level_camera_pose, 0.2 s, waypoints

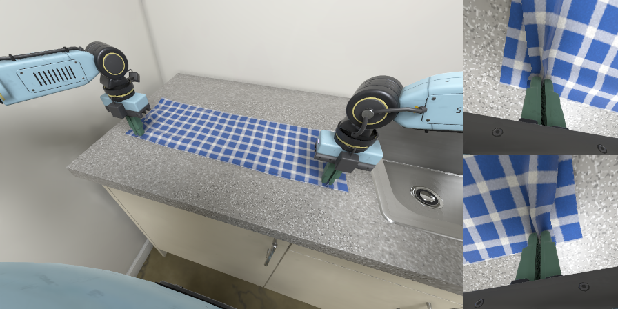R 236 377 281, 0 100 0, 95 0 -31, 3. L -289 379 463, 0 100 0, 95 -1 -30, 2. Camera 396, 0 72 69, 100 0 0
R559594320500600500595500469003 L428595366500600500595499470002

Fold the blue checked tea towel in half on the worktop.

R559594320500600500595500469005 L428595366500600499595499470000
